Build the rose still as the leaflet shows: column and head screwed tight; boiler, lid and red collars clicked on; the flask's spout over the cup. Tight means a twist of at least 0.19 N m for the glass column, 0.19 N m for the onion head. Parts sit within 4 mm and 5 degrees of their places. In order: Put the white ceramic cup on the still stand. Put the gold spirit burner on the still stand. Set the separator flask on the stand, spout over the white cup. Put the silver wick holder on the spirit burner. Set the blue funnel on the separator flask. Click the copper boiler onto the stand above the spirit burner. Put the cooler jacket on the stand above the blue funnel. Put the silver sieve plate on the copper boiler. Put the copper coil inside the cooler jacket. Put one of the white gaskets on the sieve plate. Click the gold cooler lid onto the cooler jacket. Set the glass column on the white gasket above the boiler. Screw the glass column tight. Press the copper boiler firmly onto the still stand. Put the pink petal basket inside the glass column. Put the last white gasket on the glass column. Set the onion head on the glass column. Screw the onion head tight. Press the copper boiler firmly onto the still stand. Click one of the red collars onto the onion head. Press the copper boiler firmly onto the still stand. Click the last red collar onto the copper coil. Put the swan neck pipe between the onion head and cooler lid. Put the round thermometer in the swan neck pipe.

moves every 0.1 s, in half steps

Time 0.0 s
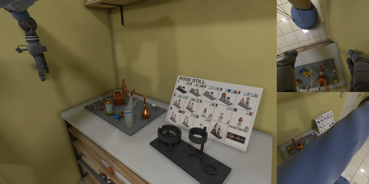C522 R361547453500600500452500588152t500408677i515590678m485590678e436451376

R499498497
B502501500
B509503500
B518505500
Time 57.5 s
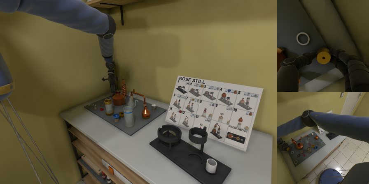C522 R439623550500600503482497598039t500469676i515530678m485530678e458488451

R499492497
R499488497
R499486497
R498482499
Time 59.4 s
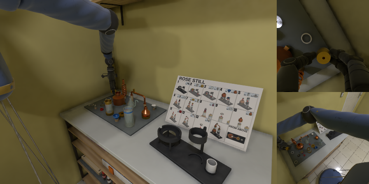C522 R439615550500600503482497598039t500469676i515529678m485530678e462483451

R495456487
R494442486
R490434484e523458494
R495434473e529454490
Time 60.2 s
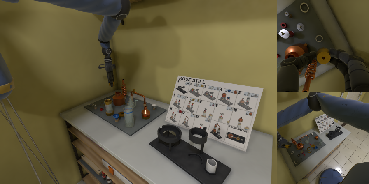C522 R440594537501600504479497598039t500469676i515529678m485530678e480466442

R531474419497488501500e567474451
R534478414497488501500e567474451
R535480412496488500500
R537482411496488500500
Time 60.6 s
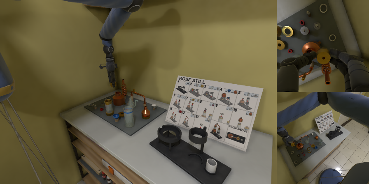C522 R447589519500600503470497595038t500469676i515529678m485530678e495461430

R540478415496490498500
R543486412498490499500
R544490415497490501500
R550492413497492501500
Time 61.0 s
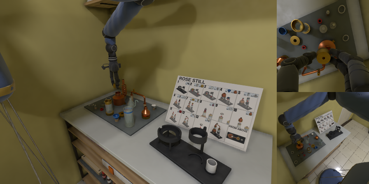C522 R457586501501600502463498593038t500469676i515529677m485530678e509457415

R553494415498492499500e552480430
R556494414500492500500e551476425
R555492411500494500500e550484417
R556496409498494499500e551494411
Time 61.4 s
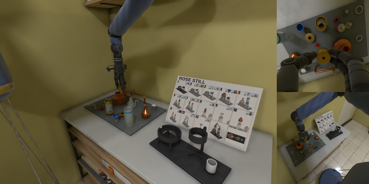C522 R469585482501600503458498591038t500469676i515529677m485530678e521452398

R557496412498492499500e546496411
R555494416500492500500e543492412
R553496415499492502500e540492410
R553498415497494501500e535494410
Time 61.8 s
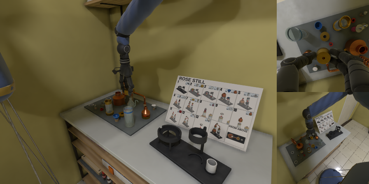C522 R481585463501600503453497588038t500469676i515529677m485530678e530450379

R552498417498494499500e533498407
R554494417501492498500e530496399
R555494416500492500500e527492400
R554500413500494500500e522498397
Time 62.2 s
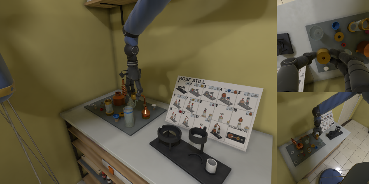C522 R493585445500600503448497585038t500469676i515529677m485530678e536449358

R558496415500494500500e518494395
R553504415498496499500e515504398
R555498420498498499500e510500402
R554506422498498499500e507504405
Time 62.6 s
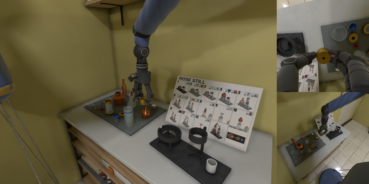C522 R506586427500600504445497584038t500469676i515529677m485530678e540449336

R555504425e503504403
R554506426e500506411
R555508425e497508411
R556510427e494524408
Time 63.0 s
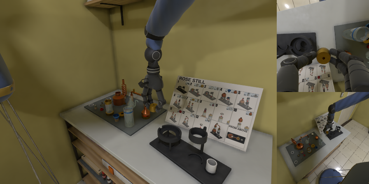C522 R518588411500600504445497583038t500469676i515529677m485530678e539449316

R553512428e492536404
R546514434e490530417
R536516444e489514441
R525522459
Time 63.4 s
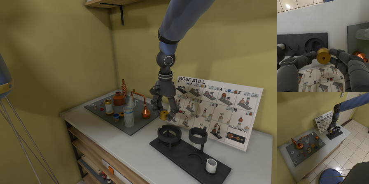C522 R529591397500600503445497583038t500469676i515529677m485530678e537454300

R520524472
R513526482
R507534486
R503532490
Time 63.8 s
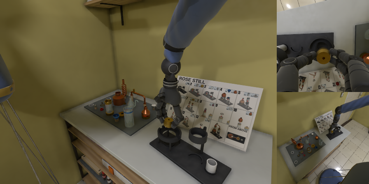C522 R532598392500600503445498583038t500469676i515529677m485530678e537458297

R501524494
R501516494
R500510496
Re499500497
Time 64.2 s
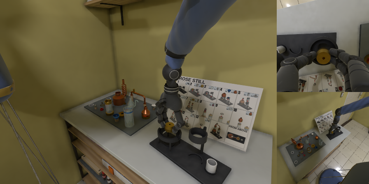C522 R533603391500600503445498584038t500469676i515529677m485530678e537460297

hold
Ri500492498
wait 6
R497496501
hold
hold
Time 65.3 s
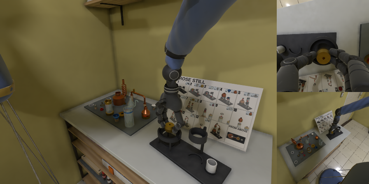C522 R533603391501600503445498583038t500469676i515529677m485530678e537460297

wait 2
R496500500
R496502500502500501500
R496504498
R497506496
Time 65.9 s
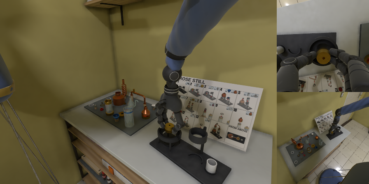C522 R533604391500600504445497583038t500469676i515529677m485530678e537460297

R496506498
R496506498
R497508496499500502500
R496508496
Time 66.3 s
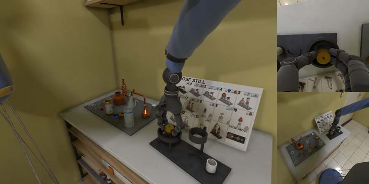C522 R533606391499600504445497583038t500469676i515529677m485530678e537461297

R496504498
R497500501502500501500
hold
hold
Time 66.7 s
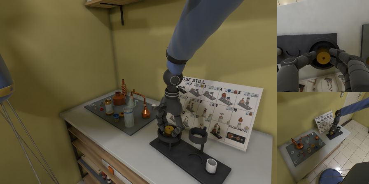C522 R533608391498600504445496583038t500469676i515529677m485530678e537462297

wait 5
Rt500511497i500494499m500491497
R499496502t500509498i500496500m500492498
Rt500508498i500497500m500493498
Rt500506498m500494498
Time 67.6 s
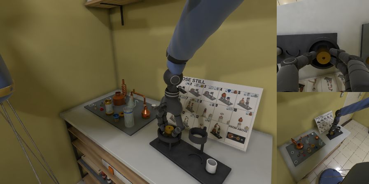C522 R533607391498600504445496583039t500469676i515530678m485530678e537462297

Ri500497499
Rt500505499m500495499
Ri500498499
Rt500505499
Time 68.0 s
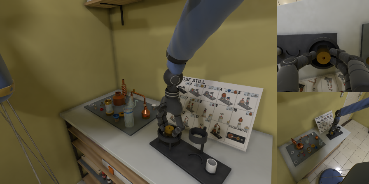C522 R533607391498600504445496583040t500468677i515530678m485531678e537462297

Ri500498500
Rt500504499
hold
hold
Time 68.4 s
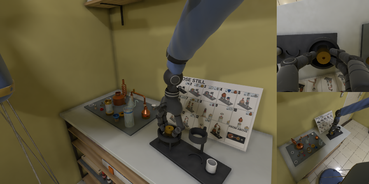C522 R533607391498600504445496583040t500468677i515530678m485531678e537462297

Rt500502500i500499500m500498500
Rt500501500i500500499m500500501
Rt500499500i500502500m500502500
Rt500497500i500503500m500503500
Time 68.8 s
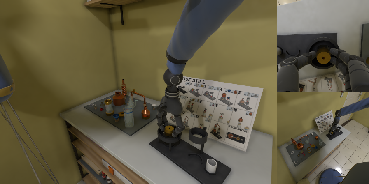C522 R533607391498600504445496583043t500467677i515532678m485533679e537462297

Rt500496500i500504500m500503499
hold
hold
hold
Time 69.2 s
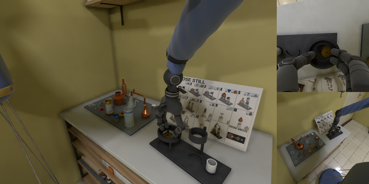C522 R533607391498600504445496583049t500464677i515535678m485535678e537462297

hold
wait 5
R497492501
R497486501t500498500i500502500m500502500
R497480501496500498500
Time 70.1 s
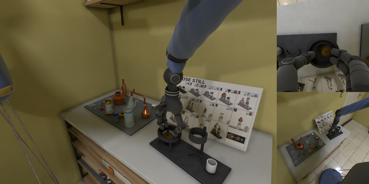C522 R533606391499600504445496583050t500463677i515536678m485536678e537461297

R495474502496498496500t500496500i500503500m500504500
R492468507490498493500t500495500i500504500m500504500
R488464510487496491500t500496500
R485462517481494488500t500492500i500509500m500508500
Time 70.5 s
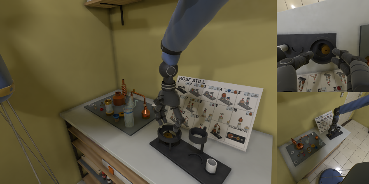C522 R532599392504600497443505582059t500458677i515540678m485540678e538459302

R482464518478494485500t500497500i500504500m500504500
R481470520475494483500t500490500i500511500m500511500e511476613
R483478521474496480500t500497500i500503500m500504500e508478624
R484484523472496480500t500489500i500511500m500511500e502486635
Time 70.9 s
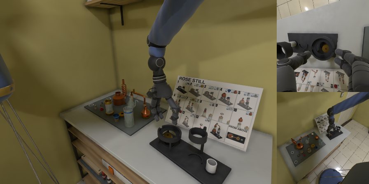C522 R529594396517597481442525577075t500451677i515548678m485548678e540454323

R484492519472496480500t500497500i500503500m500503500e493484649
R487500518472496480500t500491500i500509500m500509500e485476657
R489502517472498480500t500496500i500504500m500504500e476478662
R488506516473498478500t500493500i500507500m500507500e468496654
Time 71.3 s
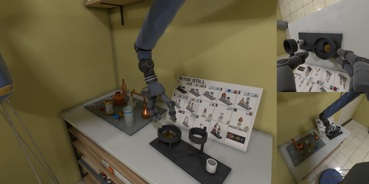C522 R528594399531588463446548569090t500443677i515556678m485556678e537449354

R488508516475498479500m500504500e461508646
R488512514474498480500t500495500i500506500m500506500e453510644
R490508515476498481500i500503500m500503500e442502645
R494512513479498483500t500496500i500504500m500504500e441508629
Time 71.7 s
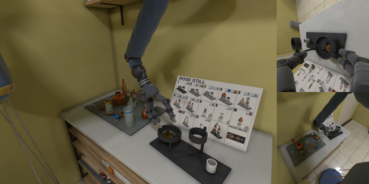C522 R526597402543575450452566558101t500438677i515561678m485561678e527449385

R496518507483500485500e448518601
R499522502487500489500e456518581
R500530496492500494500e472530553
R504530493m500501500e488534521
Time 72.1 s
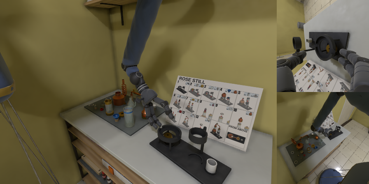C522 R527602402547568444457574553105t500435677i515563678m485563678e518453402

R505532489e500538500
R510528485500498500500e508532488
R512516486e509522487
R506518483e510526485
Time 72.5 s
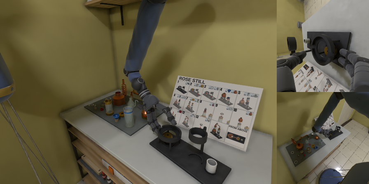C522 R530608399548568444457574552105t500435677i515563678m485563678e519459401

R508502488501500498500e512512486
R505500489
R504500493
R502498496
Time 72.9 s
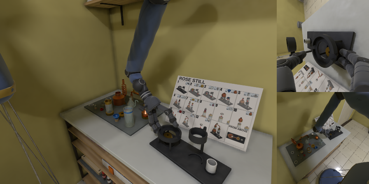C522 R531609397548567444457574552105t500435677i515563678m485563678e521460399

hold
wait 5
R497496496
R501496494
R502496492
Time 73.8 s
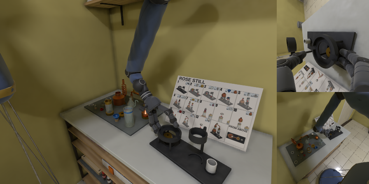C522 R532609396548567444457574552105t500435677i515563678m485563678e521460398

R501496489
R500496491
R501496494
R500496496
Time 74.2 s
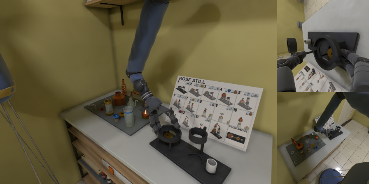C522 R532609395548568444457574552105t500435677i515563678m485563678e522460397

R500496496
R498496495
R498496495
R498498495
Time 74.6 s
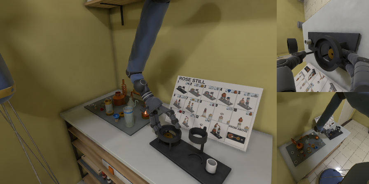C522 R533609394548568444457574552105t500435677i515563678m485563678e522459396

R498496495
R498496495
R498496495
R499498493
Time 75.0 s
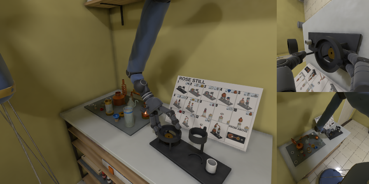C522 R533609393548568444457574552105t500435677i515563678m485563678e523459395

hold
R498498495e505508489
R498496495e506510487
hold
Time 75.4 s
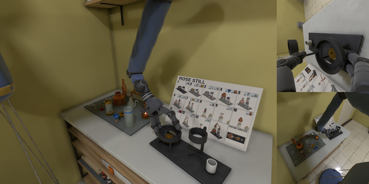C522 R533609392548567444457574552105t500435677i515563678m485564678e524460393

R497498496
R498498495
R498496495
R498496495
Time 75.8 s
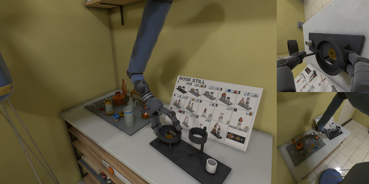C522 R533609391548568444457574552105t500435677i515563678m485564678e524460393

R498496495
hold
hold
hold
hold
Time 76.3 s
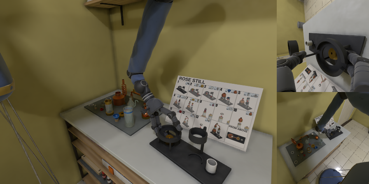C522 R533609390548568444457574552105t500435677i515563678m485564678e524460392

R496496498
Rm500499500
Rm500499499
hold
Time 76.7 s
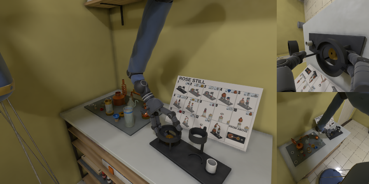C522 R533609390548568444457574552105t500435677i515563678m485564678e524460392

hold
hold
Rm500500501
Rm500501501
R498498499
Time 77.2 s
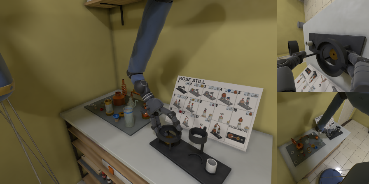C522 R533609390548567444457574552105t500435677i515563678m485563678e524460392

R498500499
R498502499
R496502498
hold
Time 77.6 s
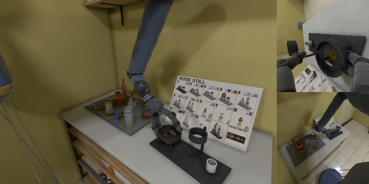C522 R533610390548568444457574552105t500435677i515563678m485564678e524461392

R499498497
R499498497m500499500
hold
hold
R499498497
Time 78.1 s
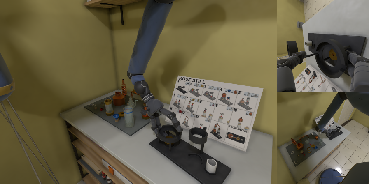C522 R534610390548568444457574552105t500435677i515563678m485564678e524461392

hold
hold
Rm500499500
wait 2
R497498501m500498500
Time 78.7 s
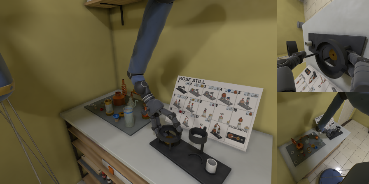C522 R534610389548568444457573553106t500435677i515563678m485564678e525461391

R496498504
R494498508
R496498509
Rm500501500
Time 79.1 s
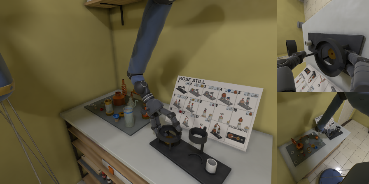C522 R533610391548568444457574552105t500435677i515563678m485563678e524461393

R496496503
hold
hold
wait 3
R495496502
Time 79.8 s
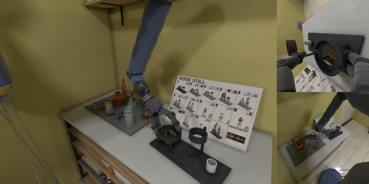C522 R533610391548567444457574552105t500435677i515563678m485563678e524461393

R490494506
R486494511
R484492514
R482486518
